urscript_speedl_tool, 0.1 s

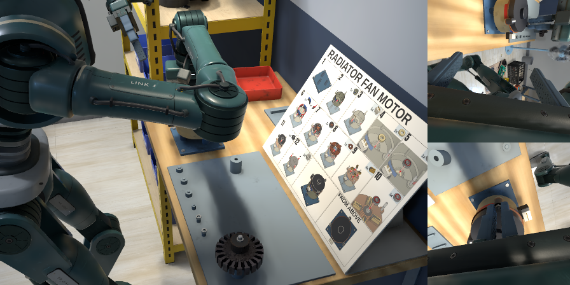R -49 586 967, -1 100 0, -99 -1 -11, 9. L -202 532 1204, 40 59 -70, -5 -75 -66, 110. Base. Camera 711, 0 57 82, 100 -1 0

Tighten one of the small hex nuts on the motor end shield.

speedl(in_tool([-0.002, -0.003, 0.003, 0.00, -0.01, 1.48]), a=5) # right
rq_move(239) # right
speedl(in_tool([0.000, 0.000, 0.000, 0.00, 0.00, 0.00]), a=5) # left
rq_move(0) # left
set_base([0.000, 0.000, 0.00])
